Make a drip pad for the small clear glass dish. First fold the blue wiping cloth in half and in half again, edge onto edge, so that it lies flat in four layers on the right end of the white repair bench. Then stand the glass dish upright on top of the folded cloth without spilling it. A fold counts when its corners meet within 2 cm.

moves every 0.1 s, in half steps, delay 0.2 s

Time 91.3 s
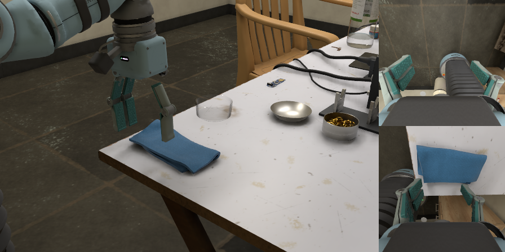C527 R484585419506600496578493438086e440535378 L411532551500600500575500434120e373491507

hold
hold
hold
R504518493500500500510
R510534487500500500511
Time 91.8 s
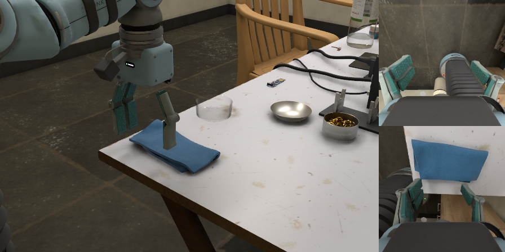C527 R485585416501600500578499438086e444532372 L411532551500600500575500434120e373491507

R508536489
R503528494500500500500
R500522497
R500518500
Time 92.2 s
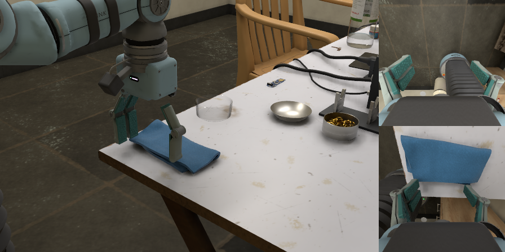C527 R486591414500600500578500438097e443532372 L411532551500600500575500434120e373491507

R500512500
R500508500501500501500
R501508499
R503510497501498501506
